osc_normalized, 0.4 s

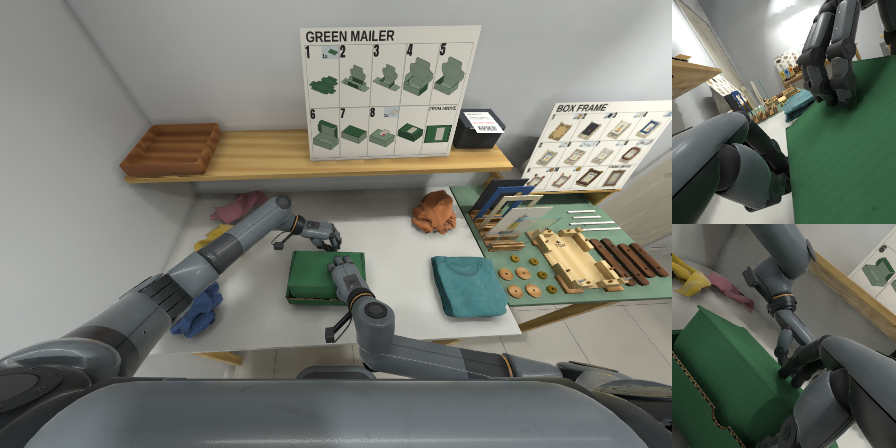R 377 -7 102, 31 11 -94, 89 30 33, 70, tips 17 4 124, 27 90 125, 6 90 125, -16 90 121. L 507 9 56, -18 -41 -89, -6 91 -41, 0, tips 15 -46 122, 24 -51 125, 6 -51 125, -13 -52 121. Base. Head 0 53. Camera 124 0 714, 60 0 -80, 0 -100 0

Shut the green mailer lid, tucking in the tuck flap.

[-0.082, 0.002, -0.054, -0.115, 0.348, -0.046, -0.45, 0.004, -0.019, -0.005, 0.002, 0.003, -0.001, 0.000, 0.002, -0.001, -0.002, 0.001, -0.006, 0.000, 0.000, 0.000, 0.000, 0.000, 0.000, 1.00, -0.006, 0.006, 0.006, 0.000, -0.007, 0.001, 0.000, 0.000, 0.000, 0.000, 0.000, 0.000, 0.000, 0.000, 0.000, 0.000, 0.000]
